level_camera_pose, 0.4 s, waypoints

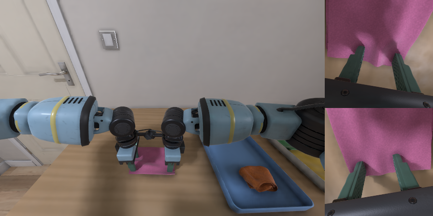R 28 415 253, -3 100 0, -1 0 100, 44. L -112 414 255, 3 100 0, 1 0 -100, 45. Base. Head 0 32. Camera 1190, 0 53 85, 100 0 0
R507604313497600500499500600044 L472603314503600500501500400045 B500500500 E500500

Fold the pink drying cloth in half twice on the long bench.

R508606315497600500499500600032 L472606315503600500501500400032
